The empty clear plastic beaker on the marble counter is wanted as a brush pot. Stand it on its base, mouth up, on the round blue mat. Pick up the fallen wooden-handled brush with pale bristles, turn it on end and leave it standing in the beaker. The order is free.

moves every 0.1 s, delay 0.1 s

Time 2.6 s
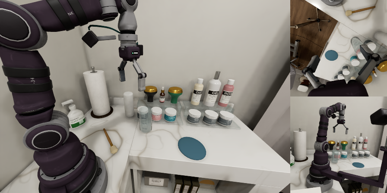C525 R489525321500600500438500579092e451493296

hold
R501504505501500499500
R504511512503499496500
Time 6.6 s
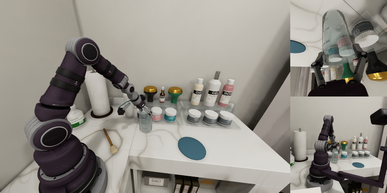C525 R501576360539585536431500573067e463502316

R499489499
R499478498
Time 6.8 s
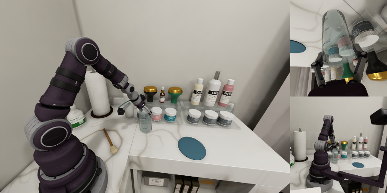C525 R500575360539585536431500573067e462502316

R498468498
R498464498
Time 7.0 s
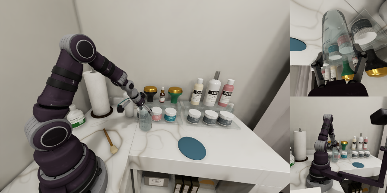C525 R500570360538585536431500573067e460500313

R498467498
R498474498
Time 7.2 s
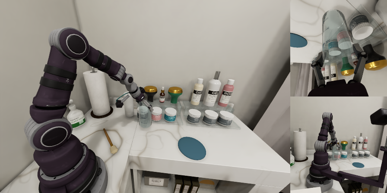C525 R500564359539585536431500573067e458498310

R499485499
hold
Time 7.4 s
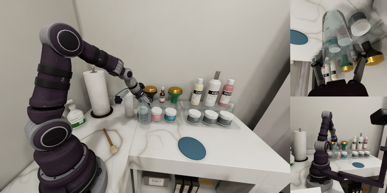C525 R499561359539585536431500573067e457497308

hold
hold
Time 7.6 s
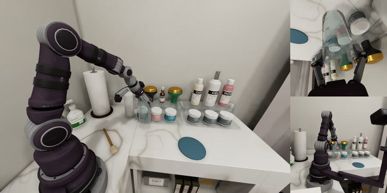C525 R499560359539585536431500573067e457497308

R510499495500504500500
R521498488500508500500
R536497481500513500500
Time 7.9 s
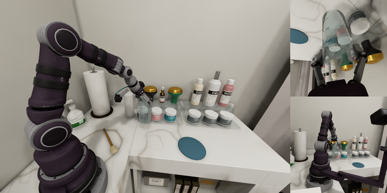C525 R501560358539585535433500574067e458497308

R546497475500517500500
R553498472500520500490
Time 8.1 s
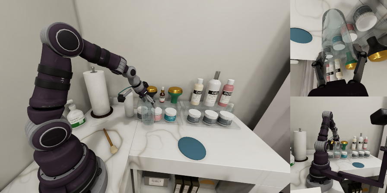C525 R506560356541585533437500578066e458497308

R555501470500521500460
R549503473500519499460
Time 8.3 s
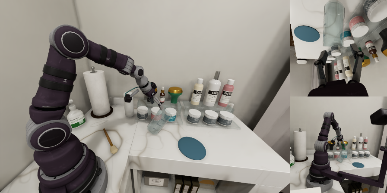C525 R515559351544585528446500584057e462499309

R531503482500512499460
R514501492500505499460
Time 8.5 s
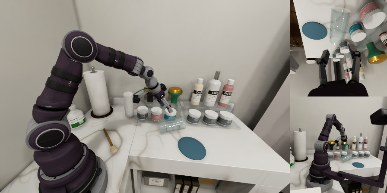C525 R525560345548585522459500591040e467501310

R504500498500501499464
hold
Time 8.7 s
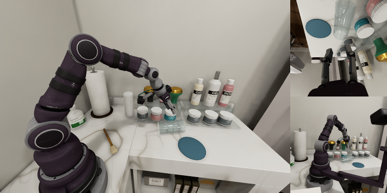C525 R527560344549585521461500592027e467502310

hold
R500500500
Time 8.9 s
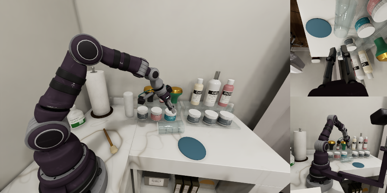C525 R527560344549585521461500592005e467502310

R500500500499499500515
R500500500495491498500
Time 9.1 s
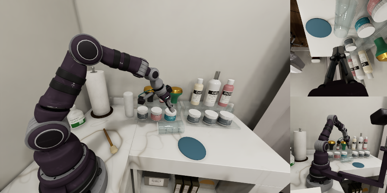C525 R527560344549585521461500592000e467502311

R500500500489481496531
R500500500482469492500
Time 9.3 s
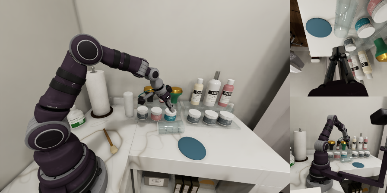C525 R527560344549585520458502591004e467502311

R500500500477459490535
R500500500472452488500
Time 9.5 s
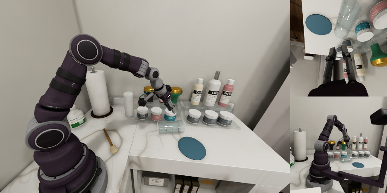C525 R527560344549585521444512582020e467502311

R500500500470447487533
R500500500468445486500
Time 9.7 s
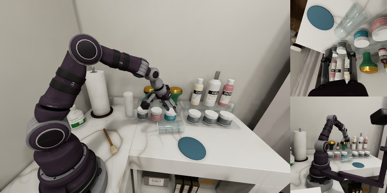C525 R527560344549585521426528561038e466502311

R500500500468444486530
R500500500469446487500
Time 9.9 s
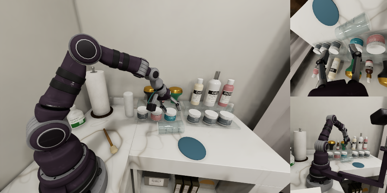C525 R527560344549585521413546517060e466502312

R500500500470449488528
R500500500473455489500
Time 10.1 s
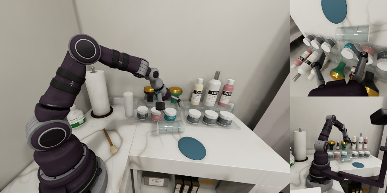C525 R527560344549585521417553480077e465502313

R500500500478460490500
R501506501484467494500
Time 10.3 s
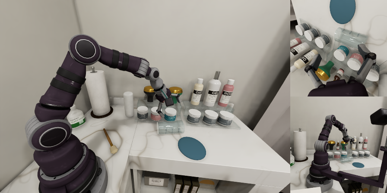C525 R527560344549585520427552457090e465502314

R502512503490473497500
R503517504493477500500
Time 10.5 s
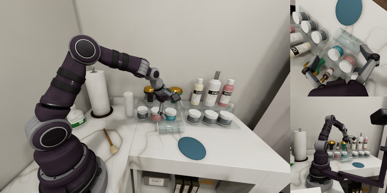C525 R527560344548585521441550436092e465502314

R504518505495478501500
R504519505496478502500
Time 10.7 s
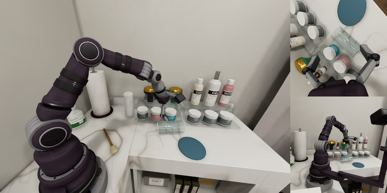C525 R528564345544586525454546424092e469505315

R504519505496478502500
R504519505496478502500
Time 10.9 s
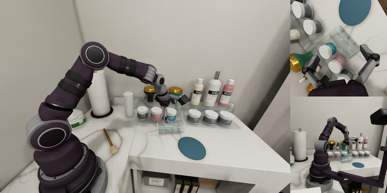C525 R529568346539587528464543417092e472507315

R503519505495479502500
R503519504495479502500
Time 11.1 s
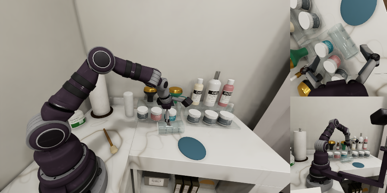C525 R529570347536588530472541413092e473509316

R503518504495479502500
R503516504496481501500
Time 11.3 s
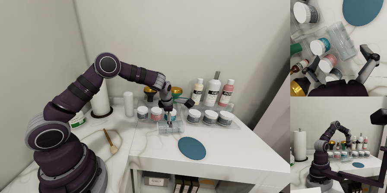C525 R530573348531590531483538409092e476512316

R503514503497484501500
R502511502498488501500
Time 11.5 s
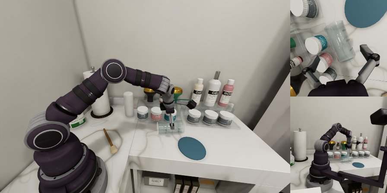C525 R531577348525591533496535406092e481516316

R502509502498491501500
R501505501499494500500
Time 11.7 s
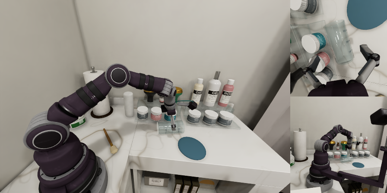C525 R531579349522592533503533406092e482519315

hold
hold
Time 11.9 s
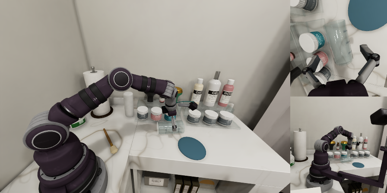C525 R531580349521592533506533406092e483519315

hold
R502509503
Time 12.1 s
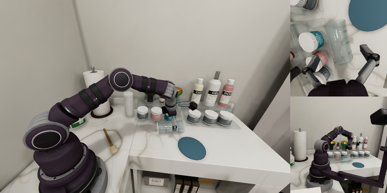C525 R531580349521592533507533406092e483519315

R504517506
R505524509
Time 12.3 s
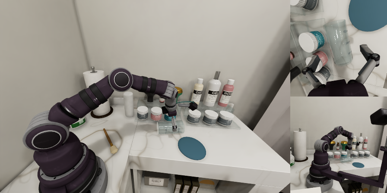C525 R531581349521592533506533406092e483520316

R505526509500501500496
R505525508
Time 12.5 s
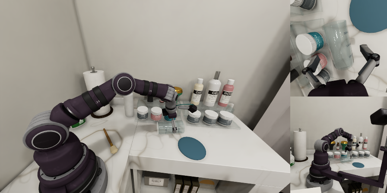C525 R532586351521592533506533406092e485526317

R504523507500500500494
R504520506
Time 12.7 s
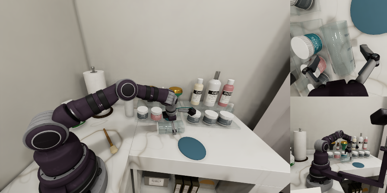C525 R533590352521592533506533406088e486530317

R503517506
R502510504
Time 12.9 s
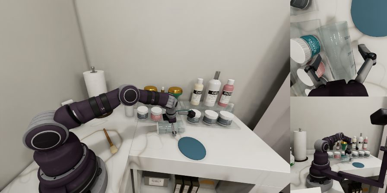C525 R534593353520592533506532406086e487532317

R501505502
hold
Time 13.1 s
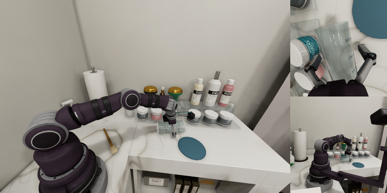C525 R534596354520592533506533406086e487535317

R500500500500500500460
R500500500500500500460
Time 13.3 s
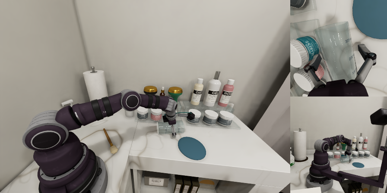C525 R534596354521592533506533406086e487535317

R500500500500500500460
R500500500500500500460
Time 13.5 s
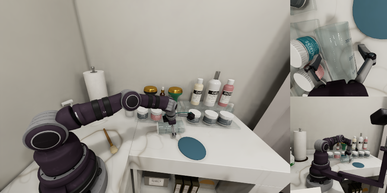C525 R534596354521592533506533406082e487535317

R500500500500500500460
R500500500500500500460
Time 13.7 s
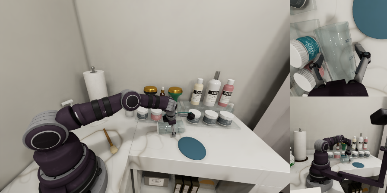C525 R534596354521592533506533406070e487535317

R500500500500500500490
R500500500500500500490
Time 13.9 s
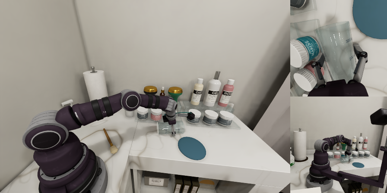C525 R534596354521592533506533406067e487535317

R500498499500500500490
R500487497
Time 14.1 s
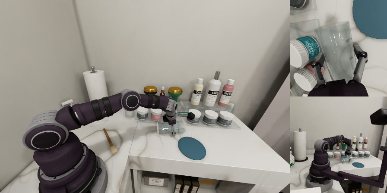C525 R534596354521592533506533406067e487535317

R499474494
R498461490
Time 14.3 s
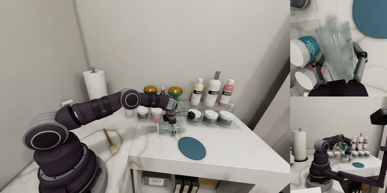C525 R534592353521592533506533406067e487531317

R497453488
R497454488
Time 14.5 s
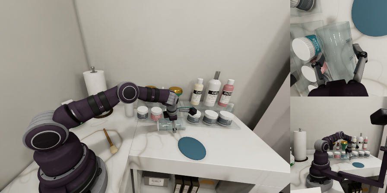C525 R534586352521592533506533406067e486528316

R497462490
R498476494
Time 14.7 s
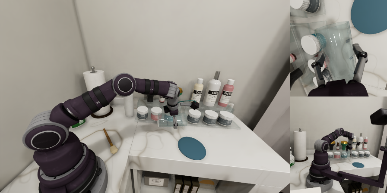C525 R533578350521592533506533406067e485522315

hold
hold
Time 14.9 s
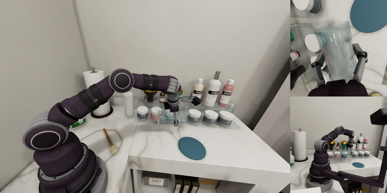C525 R533574349521592533506533406067e484519314

hold
hold
R502499498501500496500
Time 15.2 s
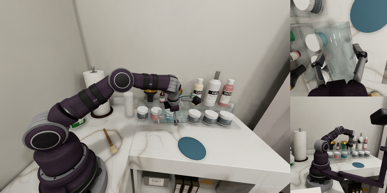C525 R533574349521592533506533406067e483519314

R504498496501500491500
R507497493502499485500
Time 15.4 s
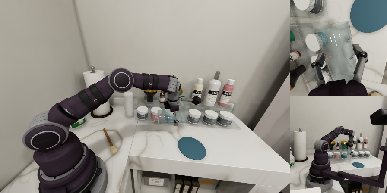C525 R533574349522592533507533406067e483519314

R509496491502499480500
R511495490503499477500
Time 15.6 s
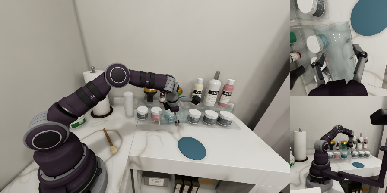C525 R535573347531588535511533406067e479514316

R511495489502499476500
R511496488502499476500
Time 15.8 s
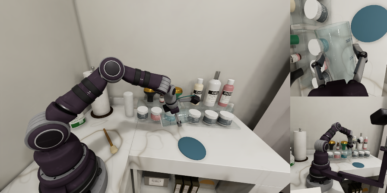C525 R536573346540584536515533407067e477513317

R510497489502499476500
R510498489503499476500
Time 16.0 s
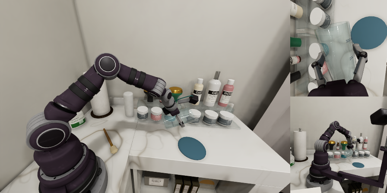C525 R538572344552577538520532407067e475511318

R510498489503499476500
R511499489503499476500
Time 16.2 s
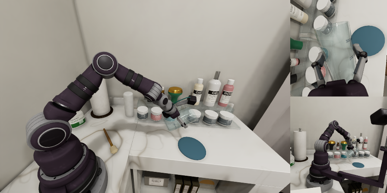C525 R540572342564566540526530408067e473511319

R511500490503499476500
R510501490503499476500
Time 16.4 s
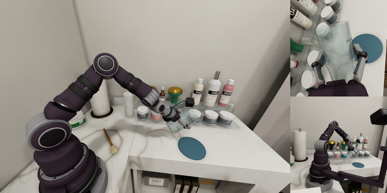C525 R542572340571558541530528409067e474512320

R510502490503499476500
R510503489503499477500
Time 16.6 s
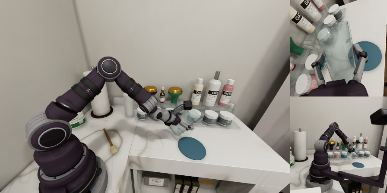C525 R544572338580543542535524409067e476517321

R510504489503499477500
R509505490503499476500
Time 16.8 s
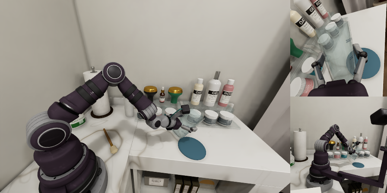C525 R546573336585531543539520410067e479521322

R508506491503499476500
R508507491503499476500
